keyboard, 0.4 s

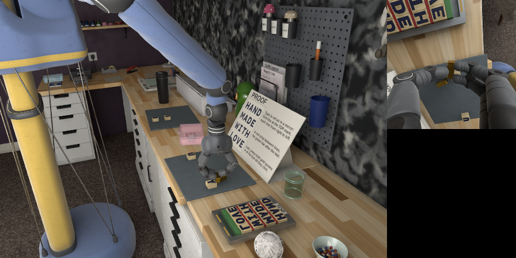R 64 627 957, 0 100 0, -100 0 -5, 8, tips 0 -17 159, 15 14 160, -15 13 160. Base. Camera 1460, -2 41 91, 100 4 0

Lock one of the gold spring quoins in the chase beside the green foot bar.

> d12 r4 s113 q8 x8
